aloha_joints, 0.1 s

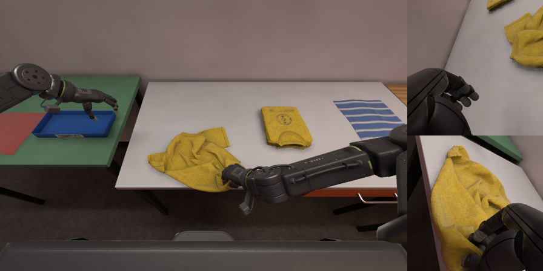R joints 78 50 -126 140 9 -54 77, 316 -89 893, 0 0 -100, 74 68 0, 4, tips 13 33 103, 19 47 106, 3 51 105, -12 52 104, -26 53 94. L joints 87 74 -95 90 115 -54 -46, 521 356 1032, 0 0 -100, -61 79 0, 59, tips 13 -4 105, 18 -75 106, 3 -76 105, -10 -76 102, -24 -78 90. Torso joints 794. Base. Head 0 54. Camera 126 1 1454, 58 0 -81, 0 -100 0
[1.527, 1.284, -1.654, 1.578, 2.009, -0.943, -0.796, 0.73, 0.013, -0.004, 0.105, 0.018, -0.075, 0.106, 0.003, -0.076, 0.105, -0.010, -0.076, 0.102, -0.024, -0.078, 0.090, 1.355, 0.870, -2.196, 2.435, 0.163, -0.951, 1.339, 0.05, 0.013, 0.033, 0.103, 0.019, 0.047, 0.106, 0.003, 0.051, 0.105, -0.012, 0.052, 0.104, -0.026, 0.053, 0.094, 0.794, 0.000, 0.000, 0.000, 0.002, 0.950]

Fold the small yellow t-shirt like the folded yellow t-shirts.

[1.527, 1.284, -1.654, 1.578, 2.009, -0.943, -0.796, 0.74, 0.013, -0.003, 0.105, 0.018, -0.076, 0.106, 0.003, -0.076, 0.105, -0.010, -0.076, 0.102, -0.024, -0.078, 0.090, 1.356, 0.870, -2.197, 2.435, 0.164, -0.950, 1.339, 0.64, 0.013, 0.005, 0.104, 0.018, 0.073, 0.104, 0.003, 0.070, 0.105, -0.012, 0.070, 0.103, -0.024, 0.071, 0.092, 0.794, 0.000, 0.000, 0.000, 0.002, 0.949]
